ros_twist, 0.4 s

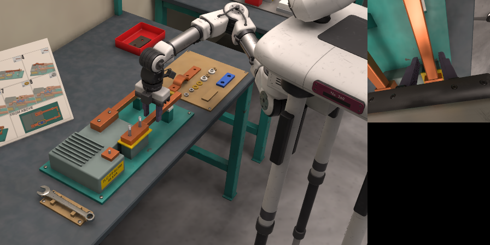R 594 205 947, 0 -2 -100, -98 -18 0, 40. Base. Camera -383 1175 2044, 51 -59 -63, -73 -68 5

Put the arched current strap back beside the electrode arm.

twist: {linear: {x: 0.003, y: -0.009, z: 0.124}, angular: {x: 0.06, y: 0.01, z: 0.00}}
gripper: {position: 0.040}
cmd_vel: {linear: {x: 0.000, y: 0.000}, angular: {z: 0.000}}
